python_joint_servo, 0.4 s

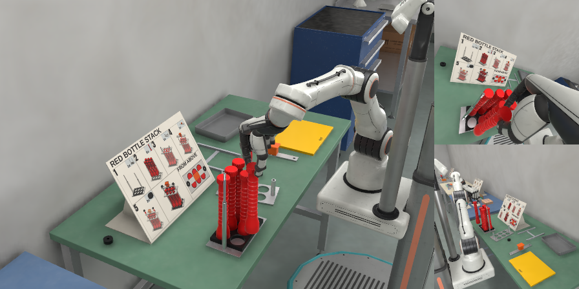R joints -84 30 53 -94 145 49, 252 557 306, 1 -2 -100, 84 -54 2, 18, tips 21 39 176, 21 93 178, 9 64 89, -14 61 79, -31 60 72. Torso joints 455. Base. Camera -311 1611 1052, 47 -73 -49, -84 -54 0
arm.servo_j([-1.461, 0.528, 0.929, -1.640, 2.538, 0.858])
arm.gripper.move(0.018)
arm.move_thumb(0.021, 0.039, 0.176)
arm.move_index(0.021, 0.093, 0.178)
arm.move_middle(0.009, 0.064, 0.089)
arm.move_ring(-0.014, 0.061, 0.079)
arm.move_little(-0.031, 0.060, 0.072)
torso.move(0.455)
base.move(0.000, 0.000, 0.000)

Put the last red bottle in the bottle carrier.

arm.servo_j([-1.404, 0.569, 0.933, -1.511, 2.371, 0.967])
arm.gripper.move(0.003)
arm.move_thumb(0.022, 0.060, 0.170)
arm.move_index(0.024, 0.073, 0.172)
arm.move_ring(-0.015, 0.061, 0.079)
arm.move_little(-0.030, 0.060, 0.072)
